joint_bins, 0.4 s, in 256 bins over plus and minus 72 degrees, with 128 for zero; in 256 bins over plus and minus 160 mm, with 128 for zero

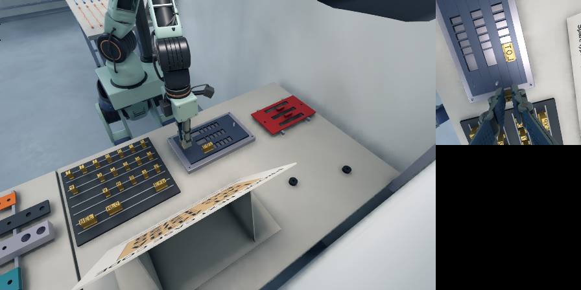R joints -46 26 -51 111 24 55 74, 468 34 90, 0 -1 -100, 100 -1 0, 13. Torso joints 313. Base. Camera 920 -140 618, -54 36 -76, 54 84 1

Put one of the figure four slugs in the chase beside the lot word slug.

119 135 133 118 131 132 143 20 128 128 128 128
